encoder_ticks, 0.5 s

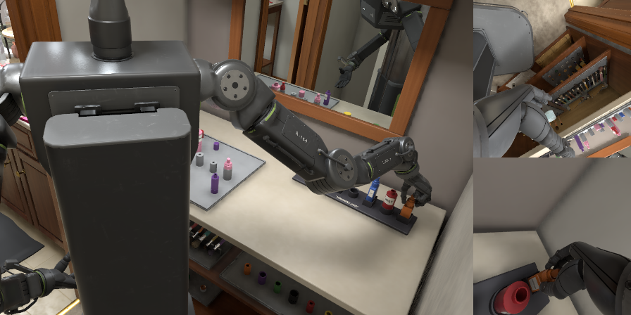R joints -25 44 61 58 13 -65 55, 76 -807 904, -1 1 -100, -38 -92 -1, 22, tips 13 22 105, 21 55 106, 4 56 105, -9 36 47, -18 35 43. L joints -54 7 2 97 107 -50 55, 146 114 815, 64 -73 22, -5 25 97, 81, tips 13 10 103, 18 -89 104, 3 -90 105, -11 -90 102, -24 -88 86. Torso joints 847. Base. Camera -620 -2 1621, 78 -28 -56, -28 -96 8
1764,2552,2743,2705,2192,1314,2677,22,13,22,105,21,55,106,4,56,105,-9,36,47,-18,35,43,1435,2129,2073,3148,3262,1485,2676,81,13,10,103,18,-89,104,3,-90,105,-11,-90,102,-24,-88,86,847,0,0,2048

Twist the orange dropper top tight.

1643,2577,2821,2574,2820,1502,1703,31,12,17,104,20,61,105,5,60,105,-8,34,53,-18,33,49,1435,2129,2073,3147,3262,1485,2677,81,13,10,103,18,-89,104,3,-90,105,-11,-90,102,-24,-88,86,848,0,0,2048
